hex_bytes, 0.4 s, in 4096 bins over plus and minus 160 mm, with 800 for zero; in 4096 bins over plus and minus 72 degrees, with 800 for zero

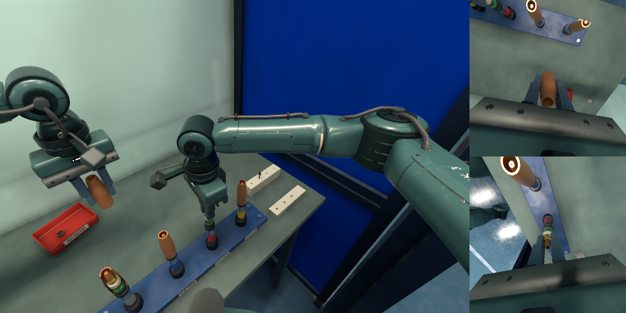R -64 417 303, 0 100 0, -57 0 82, 13. L -269 328 280, 0 100 1, -75 1 -66, 27. Base. Camera 595, 0 64 77, 100 0 0

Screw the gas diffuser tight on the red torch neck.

8008027F4800800800BE4800800800800800800DEB800800800
